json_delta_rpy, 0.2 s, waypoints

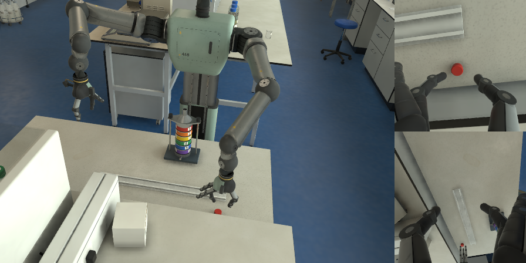R 483 -429 340, 0 -1 -100, -98 17 0, 79, tips 0 -49 145, 23 102 129, 0 47 147, -23 101 131. L 617 219 72, -1 0 -100, 18 98 0, 53, tips 0 36 145, 23 -103 129, 0 -35 147, -23 -103 129. Base. Camera 1651 207 1162, -81 -9 -58, -16 98 7

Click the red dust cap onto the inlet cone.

{"right": {"position": {"x": -0.2, "y": -0.1, "z": 0.0}, "grip": 0.63, "thumb": {"thumb_x": 0.0, "thumb_y": -0.4, "thumb_z": 0.0}, "index": {"index_x": 0.0, "index_y": -0.8, "index_z": 0.2}, "middle": {"middle_x": 0.0, "middle_y": 0.4, "middle_z": 0.0}, "ring": {"ring_x": 0.0, "ring_y": 2.4, "ring_z": -1.6}}, "left": {"position": {"x": 6.4, "y": -9.3, "z": -18.9}, "rotation": {"roll": 0.1, "pitch": -0.5, "yaw": 1.2}, "grip": 0.43, "thumb": {"thumb_x": 0.0, "thumb_y": 0.9, "thumb_z": 0.4}, "index": {"index_x": 0.0, "index_y": -0.4, "index_z": -0.3}, "middle": {"middle_x": 0.0, "middle_y": -0.4, "middle_z": 0.1}, "ring": {"ring_x": 0.0, "ring_y": 0.1, "ring_z": 0.1}}, "base": {"forward": 0.1, "left": 0.0, "turn_left": 0.0}}
